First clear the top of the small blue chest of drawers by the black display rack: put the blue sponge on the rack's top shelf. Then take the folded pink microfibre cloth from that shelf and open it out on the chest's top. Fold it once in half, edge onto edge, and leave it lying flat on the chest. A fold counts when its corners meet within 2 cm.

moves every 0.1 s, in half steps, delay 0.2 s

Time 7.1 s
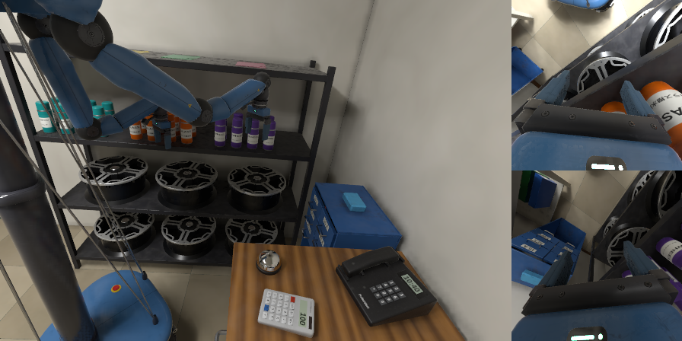C528 R508596510500600500428500569094e454559454 L390632543500600500428500569094e337596487

hold
R507492498503510500500 L490500487501500498500
R522480494510524500500 L475500471502500497500
R532472491514532498500 L465502461505500496500
R533470490515534496500 L463502457505500496500
R532470491515536496500 L461502455504500495500
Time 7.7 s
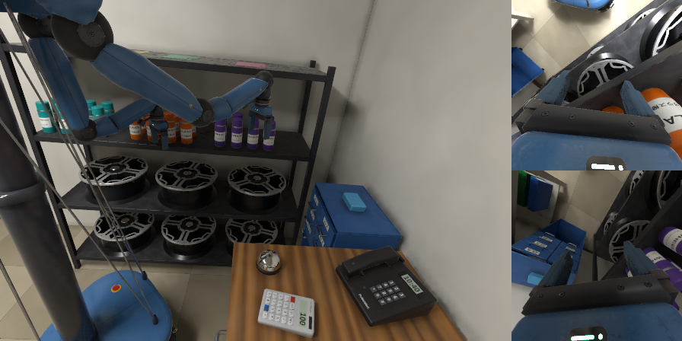C528 R511593509501600505436497577094e456559453 L386632539502600501428500569094e334596484

R533472493514536498500 L461502458504500495500
R533472493516534499500 L463504459504500498500
R535472494514534498500 L464504458504500498500
R536472492514536498500 L463502457504500495500
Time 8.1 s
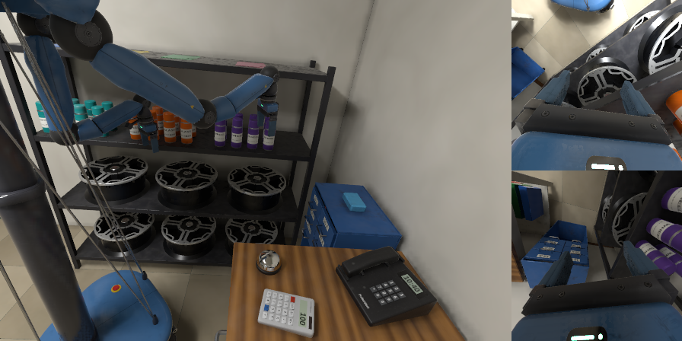C528 R519586507506598516462487592094e460559449 L377632528505600505428500569094e320597470

R534470491514536498500 L461502458504500495500
R533470490514534498500 L461502458505500496500
R534470491515534496500 L463502457505500496500
R534472491515536496500 L473502470502500497500
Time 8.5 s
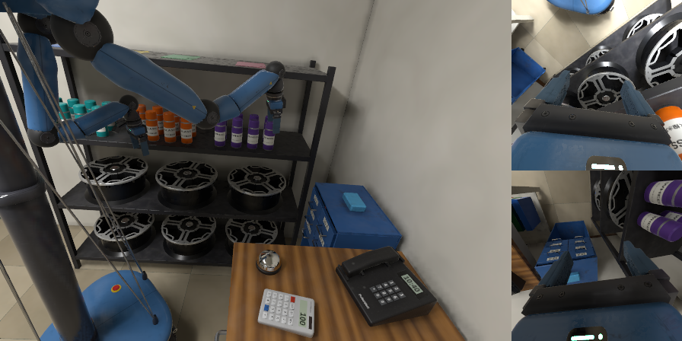C528 R526581506512597523484479596094e462558447 L369633520508599508428500569094e312595461

R534472491514536498500 L490502487
R536472492514534498500 L498500499
R538472493514534498500
R536470492514536498500
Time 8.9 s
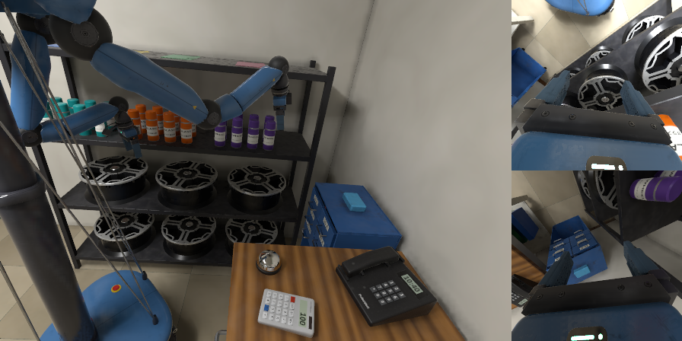C528 R533574503521593529510468594094e464558445 L365633515510599510428500569094e304592454

R536468489515536496500
R534470488515534496500
R532470487514534498500
R534470488514536498500
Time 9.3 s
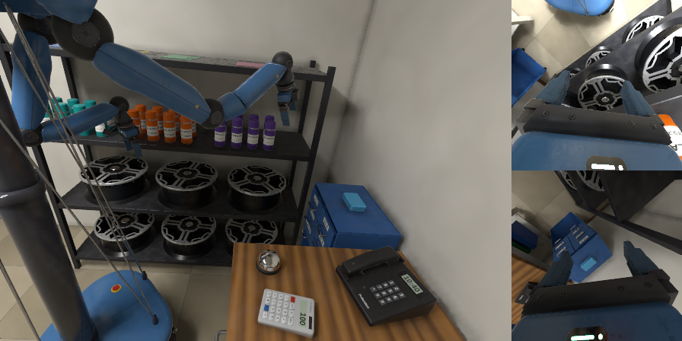C528 R542568501531589533534458584094e466557444 L365633515510599510428500569094e304592454

R536472489514536498500
R537472491517534498500
R536470489517534498500
R535470487517532500500
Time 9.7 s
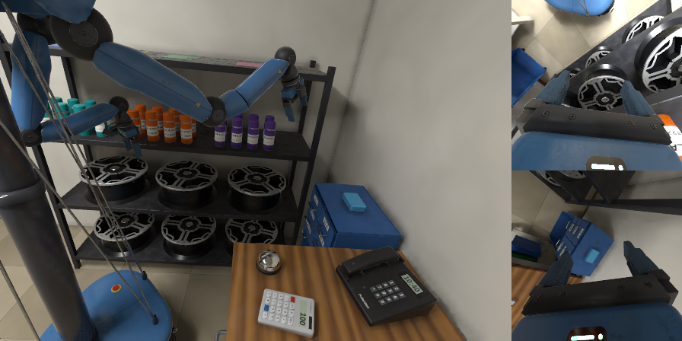C528 R550561499542584533556447564094e468554443 L365633515510599510428500569094e304592454

R536470485520528500500
R528476489517520500500
hold
R501498498
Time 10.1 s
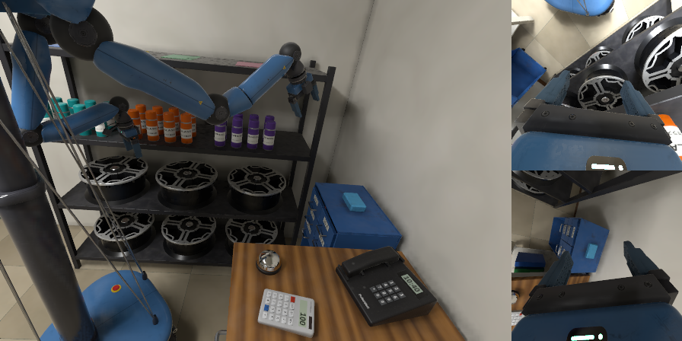C528 R557555496549580534566440545094e471552442 L365633515510599510428500569094e304592454

hold
hold
R511492496507506500500
R527478488520516503500
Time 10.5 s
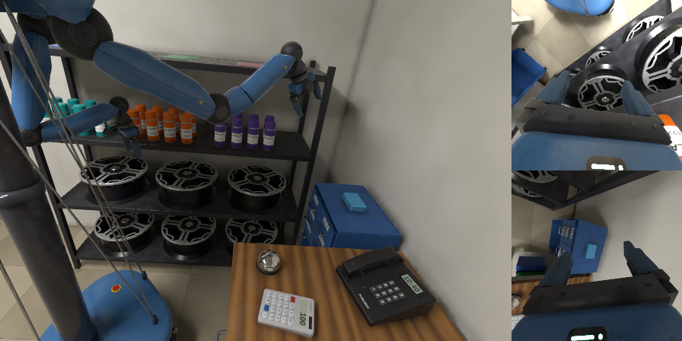C528 R558555496549580535567440543094e471552441 L365633515510599510428500569094e304592454

R538470483529522505500
R540468483532522504500
R542468484530522503500
R539468485530522503500
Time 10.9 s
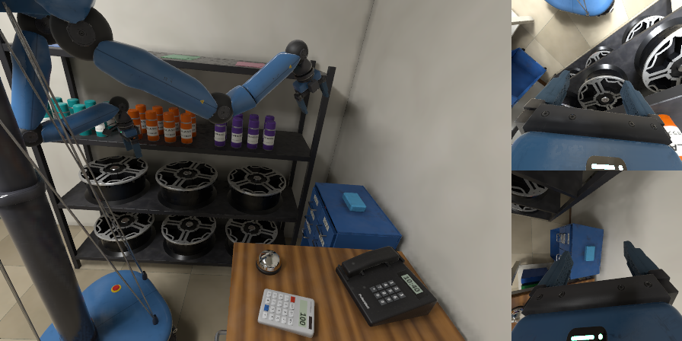C528 R564550493552575541573436524094e474550439 L365633515510599510428500569094e304592454

R539468485532522504500
R540468483532522504500
R540466483530522503500
R540466483530522503500
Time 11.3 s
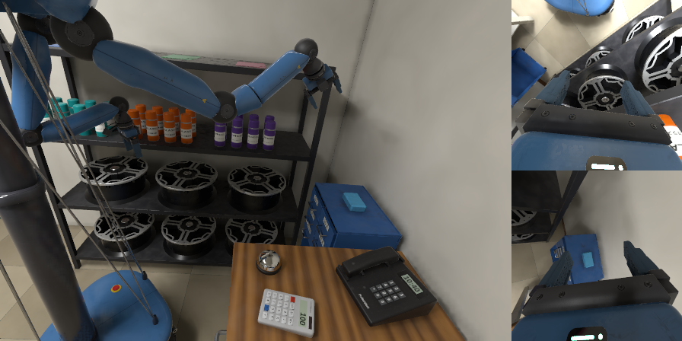C528 R574542489558565549577436492094e478547433 L365633515510599510428500569094e304592454

R542468481530522503500
R540468480530522503500
R539466482530522503500
R540466483530522503500
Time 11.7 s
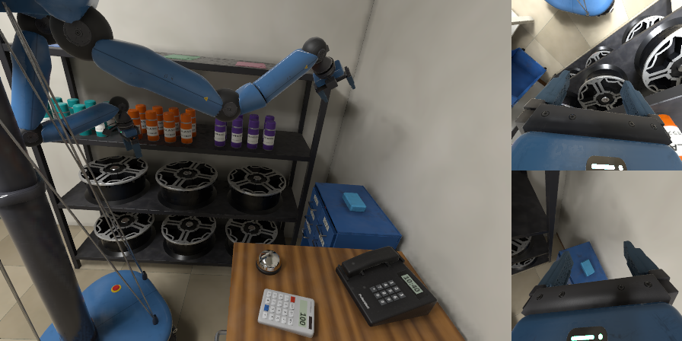C528 R583535485566554552575443465094e481545430 L365633515510599510428500569094e304592454

R542468481530522503500
R540468480530522503500
R540468480532522504500
R540468480532524504500
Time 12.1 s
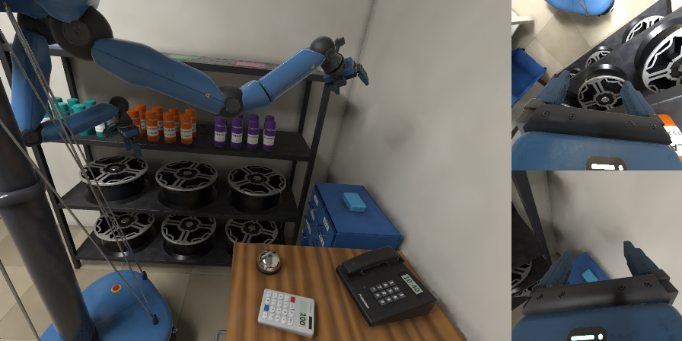C528 R591529481572545552569454444094e482542428 L365633515510599510428500569094e304592454

R541468479530524503500
R541468479530522503500
R538468479530522503500
R538466479530522503500
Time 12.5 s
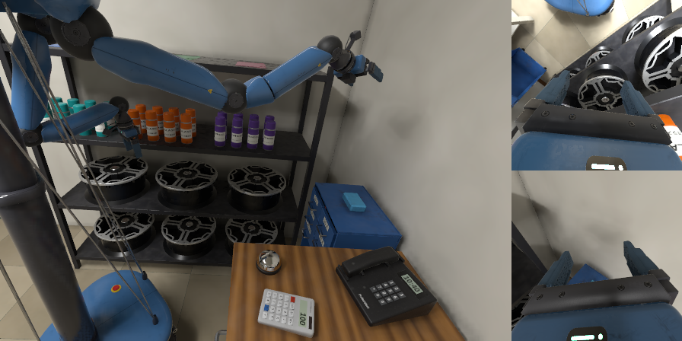C528 R601522476581534548557475422094e485537426 L365633515510599510428500569094e304592454

R540468477530522503500
R540468477530522503500
R529478485523518502500
R512490494
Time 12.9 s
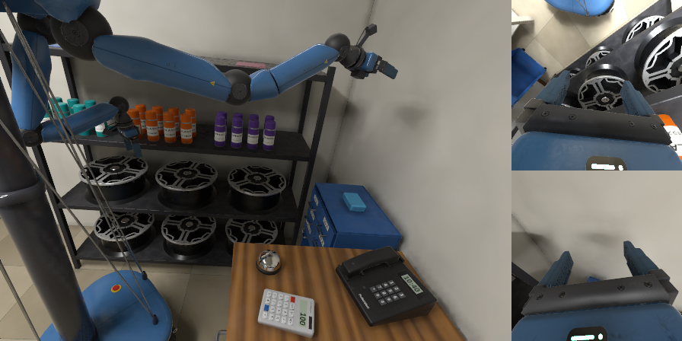C528 R609515472587526542545493411094e487532426 L365633515510599510428500569094e304592454

hold
R498500499
hold
hold
hold
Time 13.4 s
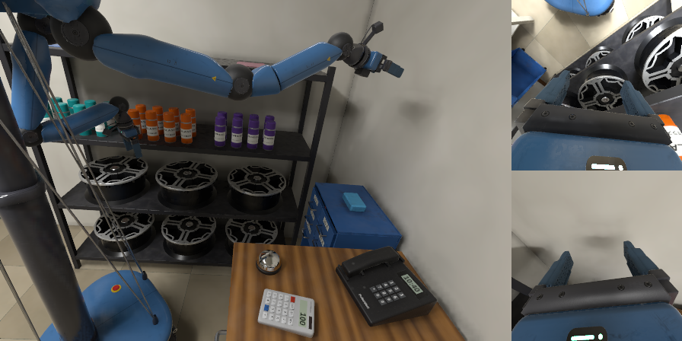C528 R612513471589524539540500408094e488528426 L365633515510599510428500569094e304592454

R500502500 L500504500
R500510500e500508500 L500510500e500510500
R499516502e500518500 L500516500e500520500
R500522500e500524500 L500522500e500526500
R500526500e500528500 L500528500e500530500
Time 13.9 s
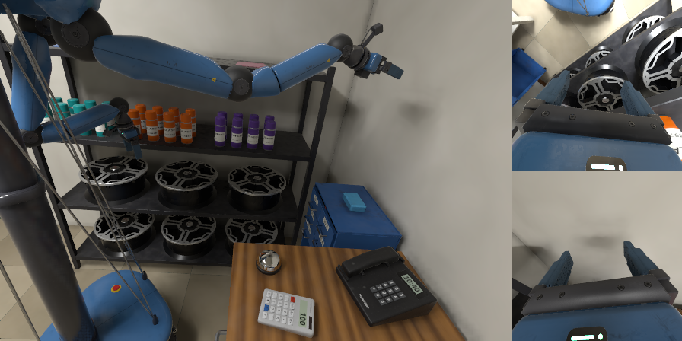C528 R612516471589524539540500408094e488530426 L365636515510599510428500569094e304594454

R500534500e500536500 L500534500e500536500
R498540499e500540500 L500540500e498540499
R498546499e500544500 L500544500e498540499
R500550500e498546499 L498550499e497538498
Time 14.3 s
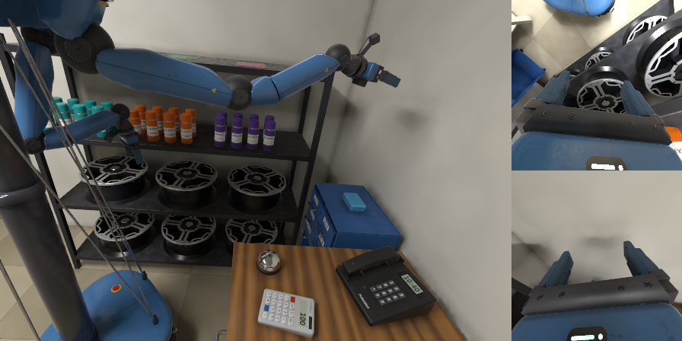C528 R612523471589524539540500408094e488538426 L365643515510599510428500569094e304601454

R500544500e500542500 L498546499e498540499
R500540500e500540500 L500540500e500540500
R500536500e500538500 L500538500e500540500
R500538500e500538500 L500538500e500540500
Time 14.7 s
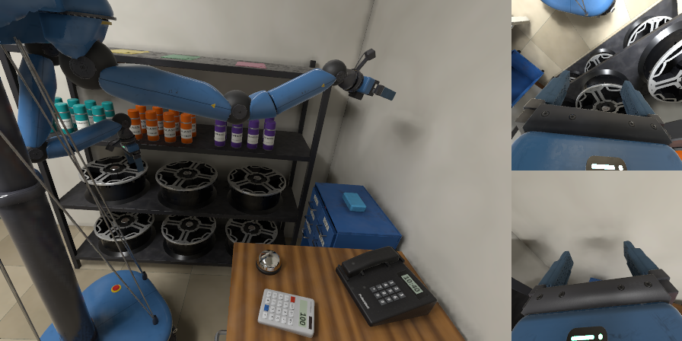C528 R612533471589524539540500408094e488548426 L365653515510599510428500569094e304610453

R498538499e500540500 L500540500e500540500
R498540499e500542500 L500540500e500540500
R500538500e500540500 L500538500e500540500
R500540500e500538500 L500540500e498540499
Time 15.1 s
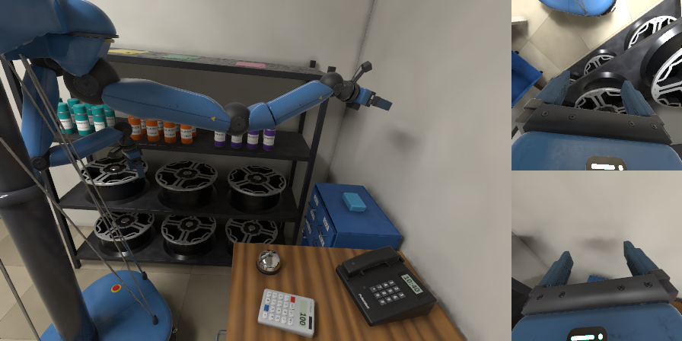C528 R612542470589524539540500408094e488556426 L365662515510599510428500569094e304619453

R500538500e500538500 L500540500e498540499
R500538500e500540500 L498538499e500540500
R498538499e500540500 L498540499e500540500
R498540499e500540500 L500540500e500540500
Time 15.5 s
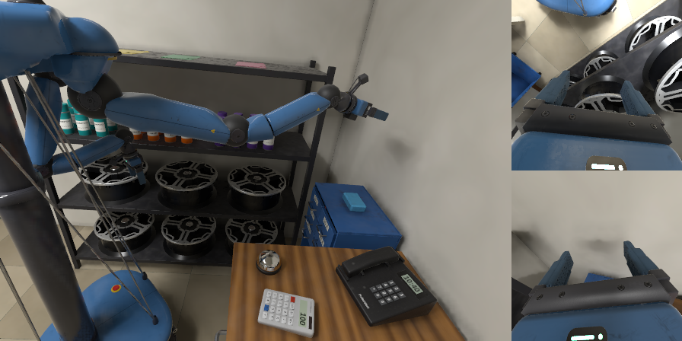C528 R612550471589524539540500408094e488563426 L365670515510599510428500569094e304625453

R500538500e500538500 L500538500e500540500
R500538500e500538500 L500538500e500540500
R499538502e500540500 L500538500e500540500
R499538502e500540500 L500538500e500540500
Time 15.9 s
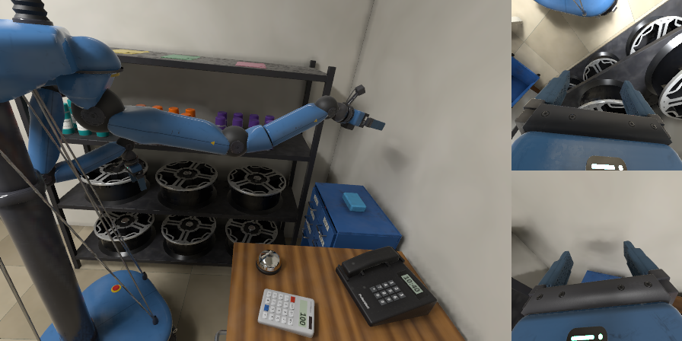C528 R612560470589524539540500408094e488574426 L365680515510599510428500569094e304636453

R500538500e500538500 L500538500e500540500
R498538499e500538500 L500538500e500540500
R498538499e500540500 L500538500e500540500
R500538500e500538500 L500538500e500540500
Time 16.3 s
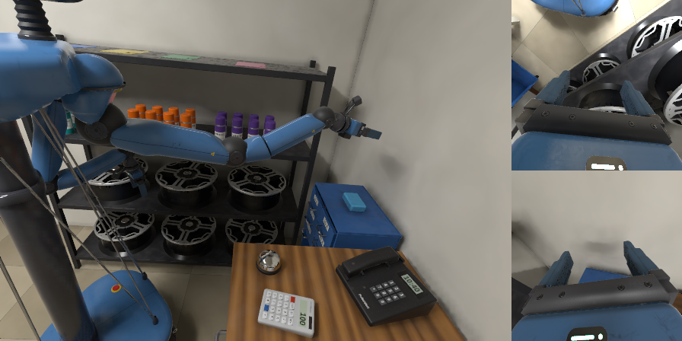C528 R612568471589524539540500408094e488583426 L365689515510599510428500569094e304645453

R500540500e500540500 L500542500e498540499
R500540500e500540500 L500540500e498540499
R500538500e500538500 L498538499e500540500
R500538500e500540500 L500538500e500540500
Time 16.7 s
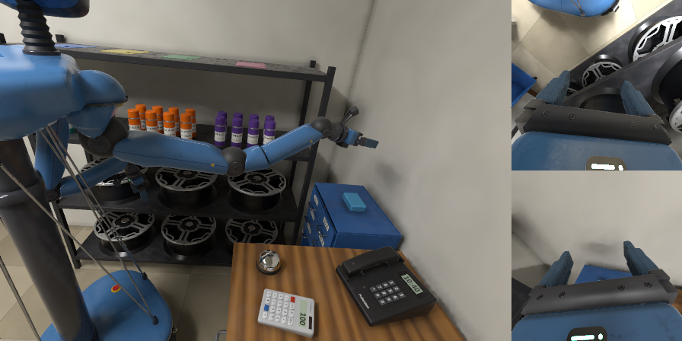C528 R612576471589524539540500408094e488589426 L365697515510599510428500569094e304652453

R498538499e500540500 L500538500e500540500
R498540499e500540500 L500540500e500540500
R500540500e500540500 L500540500e498540499
R500540500e500540500 L498540499e498540499
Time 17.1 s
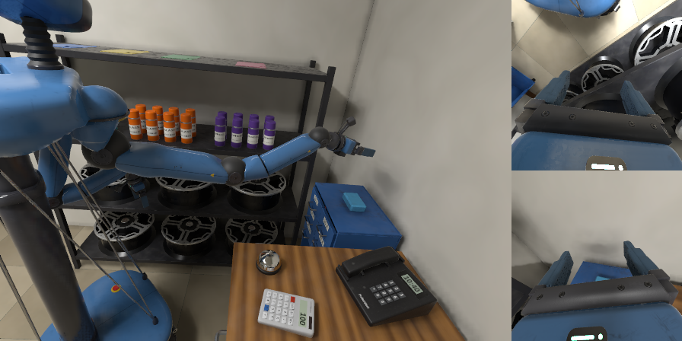C528 R612586471589524539540500408094e488600426 L365706515510599510428500569094e304663453

R500538500e500538500 L498538499e500540500
R500538500e500540500 L500540500e500540500
R500536500e500538500 L499538502e500540500
R498540499e500540500 L500540500e500540500
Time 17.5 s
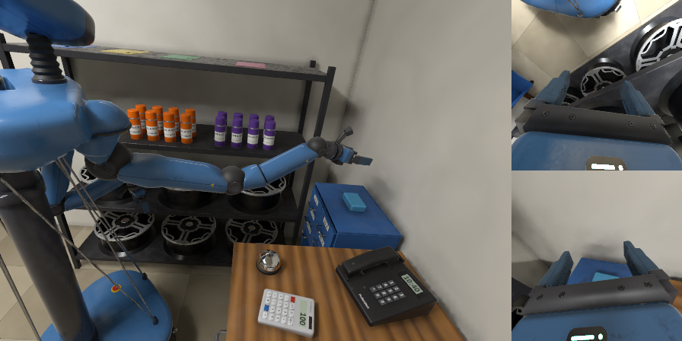C528 R612594471589524539540500408094e488607426 L365714515509599510428500569094e304669453

R498538499e500540500 L500538500e500540500
R500540500e500540500 L500540500e500540500
R500538500e500538500 L500538500e500540500
R500538500e500538500 L500538500e500540500
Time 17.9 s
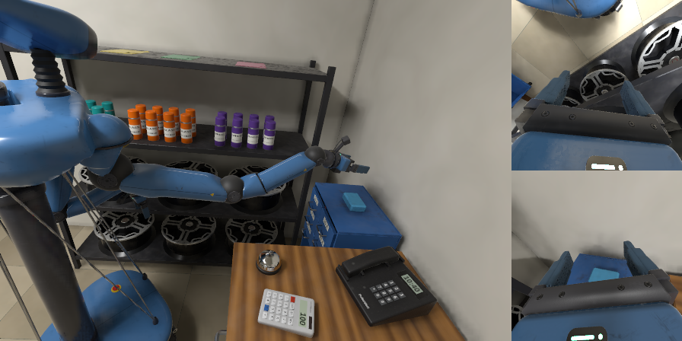C528 R612604471589524539540500408094e488618426 L365724515510599510428500569094e304680453

R500532500e502536501 L500534500e500540500
R500526500e502532501 L500528500e502542501
R498520499e502526501 L500520500e502532501
R498516499e500516500 L500514500e500518500
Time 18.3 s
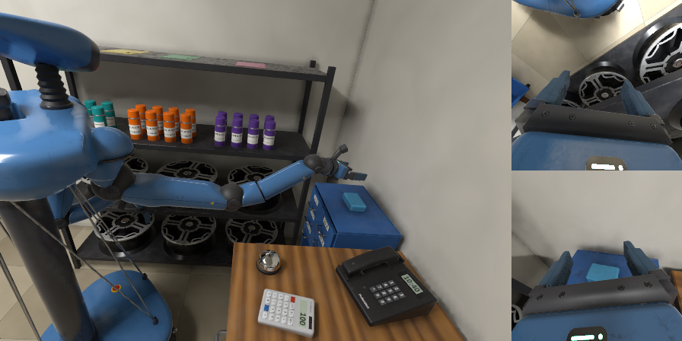C528 R612611471589524539540500408094e488626426 L365731515510599510428500569094e304689454

R500508500 L500508500e500506500
hold
hold
hold
